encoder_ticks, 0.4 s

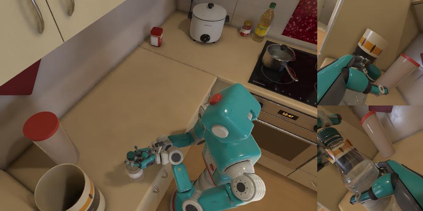R joints 0 7 -8 123 20 -28 80, 384 -72 113, 59 81 2, 81 -59 -1, 63, tips 10 -8 81, 14 69 82, 2 68 84, -9 67 81, -19 73 65. L joints 43 0 -58 116 -38 -80 140, 387 -70 211, 74 -67 0, -67 -74 0, 40, tips 10 3 82, 10 -65 83, 4 -29 49, -6 -27 44, -14 -25 39. Torso joints 394. Camera 369 265 933, -15 -59 -79, -97 25 0
2052,2125,1962,3442,2272,1731,2957,63,10,-8,81,14,69,82,2,68,84,-9,67,81,-19,73,65,2538,2053,1393,3363,1618,1138,3636,40,10,3,82,10,-65,83,4,-29,49,-6,-27,44,-14,-25,39,394

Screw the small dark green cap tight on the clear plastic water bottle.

2062,2110,1954,3438,2253,1718,2950,63,10,-15,77,14,80,74,2,78,78,-9,77,76,-19,76,63,2541,2060,1395,3365,1625,1140,3639,40,10,4,82,10,-65,83,4,-28,49,-6,-27,44,-14,-25,39,394
